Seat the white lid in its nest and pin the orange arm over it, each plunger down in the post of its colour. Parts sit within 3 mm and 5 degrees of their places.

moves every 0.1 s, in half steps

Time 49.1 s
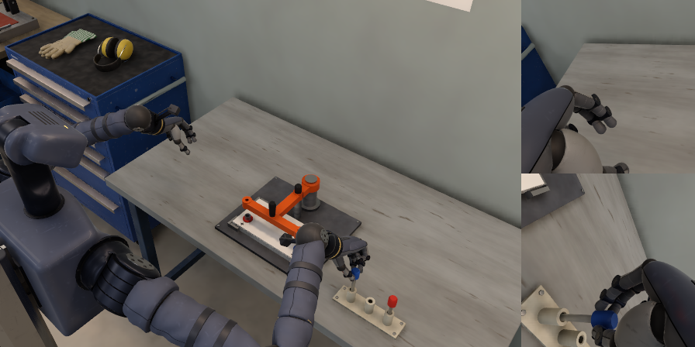C541 R555760455538589475555500584014t515531624i524560626m506561625r490540559l479541554e501725369 L441746569545589494486500401042t515482624i523425625m506424625r490460566l479461560e343737560

R496416504500498500500
R484416518499492501500t502517495l500501498
R470422536500486503500t502519494i498489496m500491497r499501499e517494533
R453440555500480503500t503521493i498488496m500490496l500501499
R441456569501474504500t502516495i498491497m500493497r500501499
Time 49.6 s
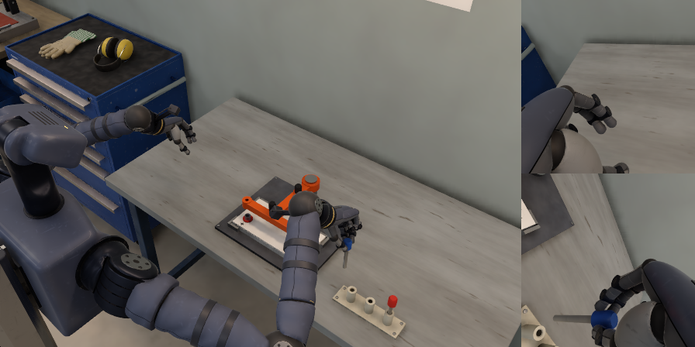C541 R547740464539590480544501590014t515531624i524559626m506561625r490542557l478542551e505723376 L441746569545589494486500401042t515482624i523425625m506424625r490460566l479461560e343737560

R435464574501472504500r500502499
R435466574501472504500
R435470574501472504500
R435474574503474503500
R440490570503480503500
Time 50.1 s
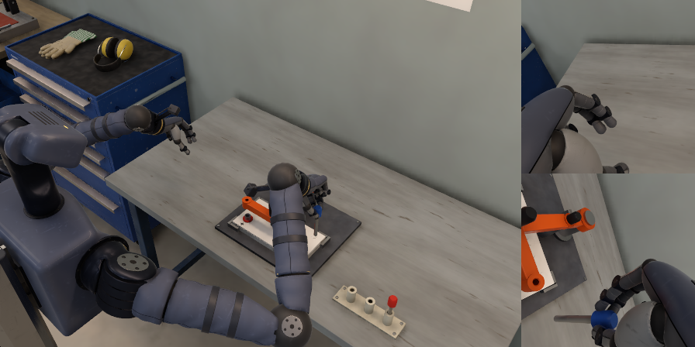C541 R532733482540591490523500597014t515531624i524560626m506561625r490543556l478542551e509726393 L441746569545589494486500401042t515482624i523425625m506424625r490460566l479461560e343737560

R446504562500486503500
R462510547
R475510529501496501500
R488506514
hold
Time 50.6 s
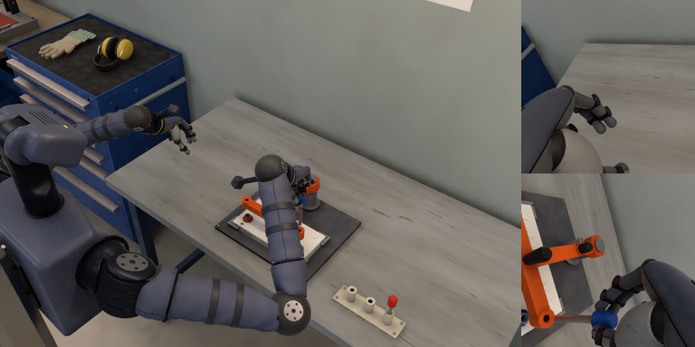C541 R522735493539592494516500599014t515531624i524560626m506561625r490543556l478542551e510728404 L441746569545589494486500401042t515482624i523425625m506424625r490460566l479461560e343737560

hold
hold
R499510499
R499520499499500499500
R499526499
R499526499
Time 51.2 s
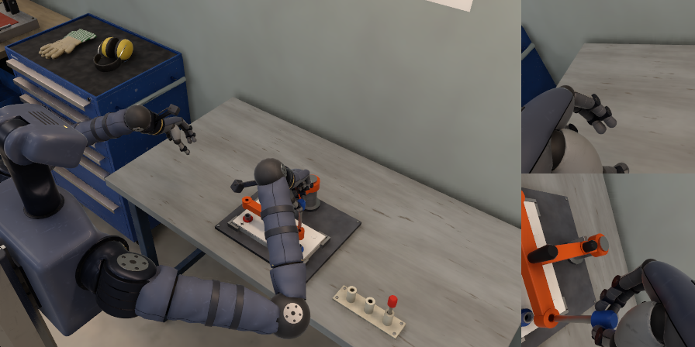C541 R522738493539592493516501599014t515531624i524560626m506561625r490543556l478542551e509730402 L441746569545589494486500401042t515482624i523425625m506424625r490460566l479461560e343737560

R500530500
R500536500
R500546500
R499552499
R499552499
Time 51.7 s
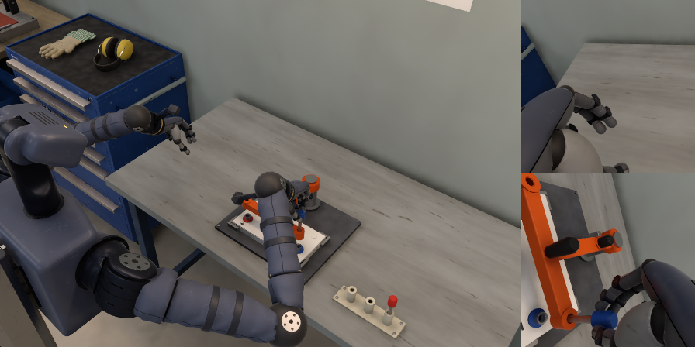C541 R522749493539592493516501599014t515531624i524560626m506561625r490543556l478542551e508734399 L441746569545589494486500401042t515482624i523425625m506424625r490460566l479461560e343737560

R500546500
R500538500e495508486
R499530499
R500524500
R500520500
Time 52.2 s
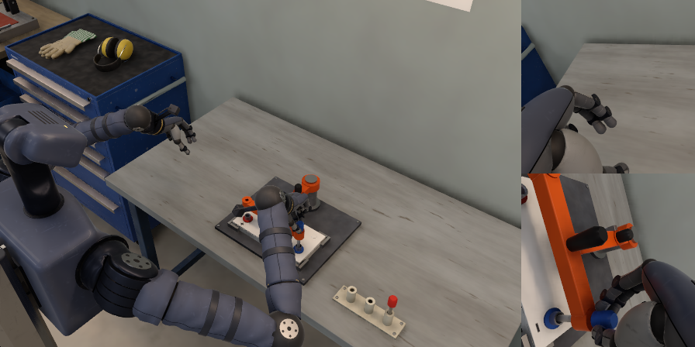C541 R522758493539592493516501599014t515531624i524560626m506561625r490543556l478542551e506737396 L441746569545589493486500401042t515482624i523425625m506424625r490460566l479461560e343736560

hold
R500508497500500500500t503518494i499491497m499492497
R501508499t503521493i498489496m499491496
Rt503523492m499490496
Rt502517495i499491497m500492497
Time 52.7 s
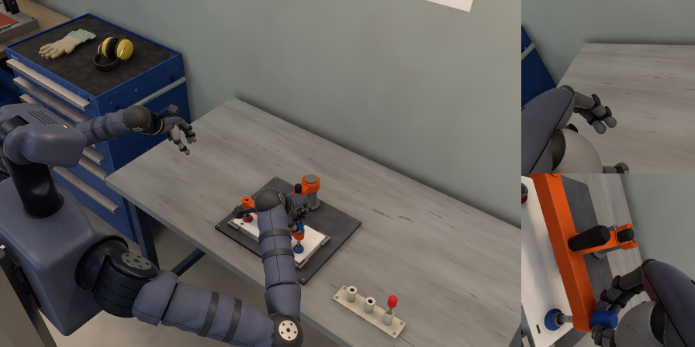C541 R522759493540591494516499599014t515531624i523559626m505561625r490543556l478542551e506737396 L441746569545589494486500401042t515482624i523425625m506424625r490460566l479461560e343736560

R501506499t501506498i500497499m500498499
R501502499t500499500i500501500m500501500
R500490500t500498500i500503500m500503500
R500476500t500497500i500504500m500504500
R500456500t500496500i500504500m500504500
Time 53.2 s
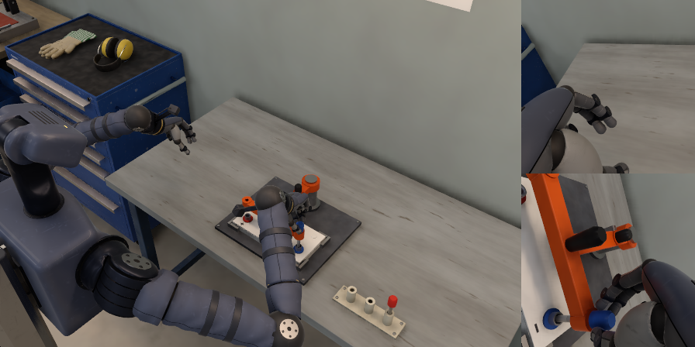C541 R522757493540592494516500599020t515528624i524562626m506564625r490543556l478542551e506737396 L441747569545589494486500401042t515482624i523425625m506424625r490460566l479461560e343736560

R503446494500502500500t500494500i500508500m500506500r500498504l501498502
R523450475499508499500t500497500r500499503l500499503
R547464451499516499500i500504500m501503500r500498507l501498505
R566484433499520499500r500500504l500499503
R573502423499524499500r500500502
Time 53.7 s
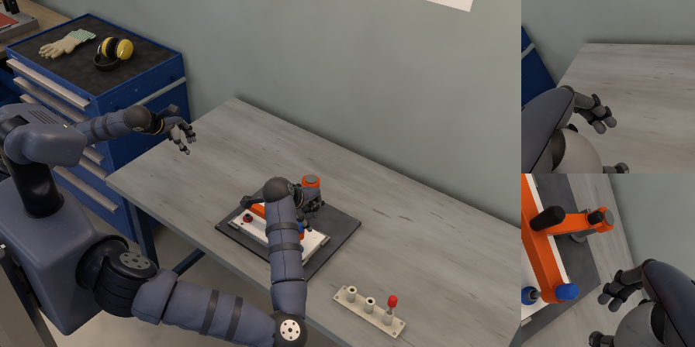C541 R531747484540591489525501597031t515524624i524570626m506569625r490541562l479540556e507731391 L441746569545589493486500401042t515482624i523425625m506424625r490460566l479461560e343736560

R576508421499526496500r500500502l500500502
R575508422499524496500
R576506423499524496500r500500502
R576508423497526497500r500500502l500500502
R576508423497526497500
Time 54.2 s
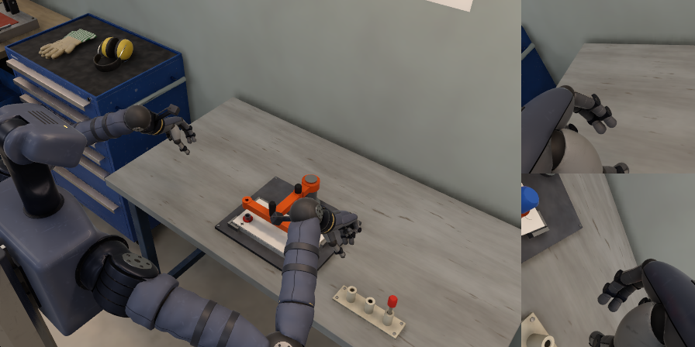C541 R551749463539590479547501588031t515524624i524570626m507569625r490541565l478540558e504726376 L441746569545589493486500401042t515482624i523425625m506424625r490460566l479461560e343736560

R575508422499524496500r500499501
R575506422499524496500r500499501l501500501
R573510423500524497500
R567522432500520497500
R554540444499516499500
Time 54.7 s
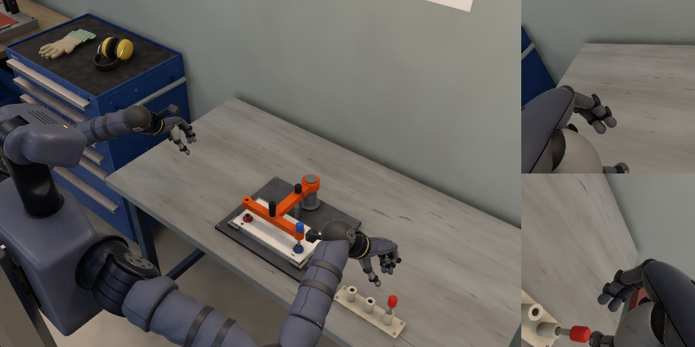C541 R569751444535589471564500577031t515524624i524570626m507569625r490540566l479539560e501721368 L441746569545589494486500401042t515482624i523425625m506424625r490460566l479461560e343736560

R537554463
R518562481499504499500e496502493
R504554493e496500493
R501538499
R500520500
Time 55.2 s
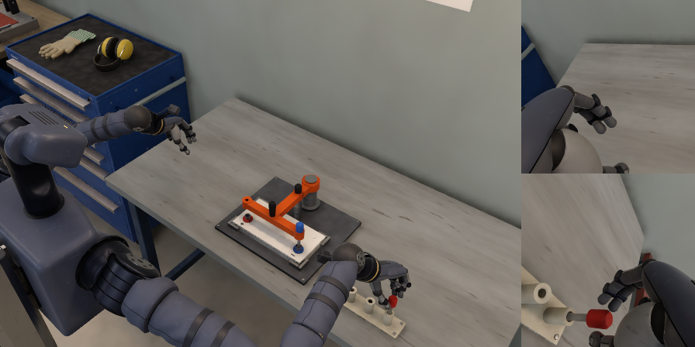C541 R576765437534588468568500573031t515524624i524570626m507569625r490540566l479539560e500722367 L441746569545589494486500401042t515482624i523425625m506424625r490460566l479461560e343736560

hold
hold
hold
Rt500505500i500494500m500495500
hold
Rt500505500i500494500m500495500
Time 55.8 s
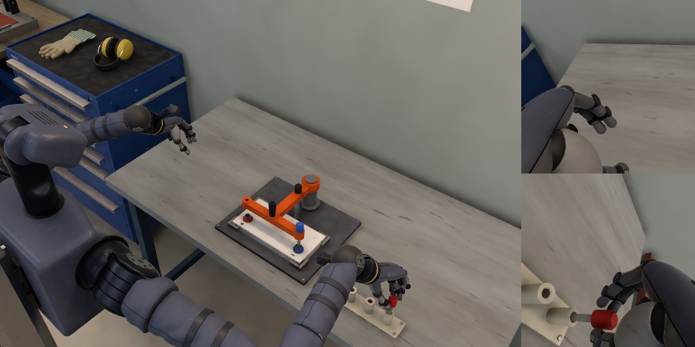C541 R576767437534588468568500573022t515528624i524565626m506565625r490540566l479539560e500722367 L441746569545589494486500401042t515482624i523425625m506424625r490460566l479461560e343737560

Rt500505500i500494500m500495500
Ri500494500m500495500
Rt500499500i500493500m500495500
Rt500506498i499497499m500498499
Rt501516495i498494497m499496497r500500497l500500498
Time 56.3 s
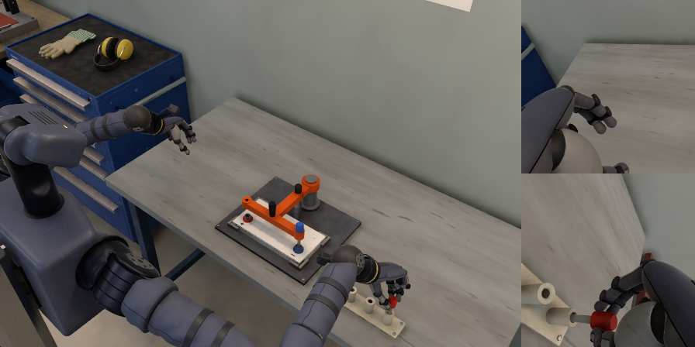C541 R576767437534588468568500573016t515529625i524560626m507561625r490540566l479539560e500722367 L441746569545589494486500401042t515482624i523425625m506424625r490460566l479461560e343737560

Rt502525492i498492496m499493496
Rt503524492i498489496m499491496r500500497l501500497
Ri498488495m500490495r500500497
Rt502521492i498487495r500500497l501500498
R500486500r500500497l500500498
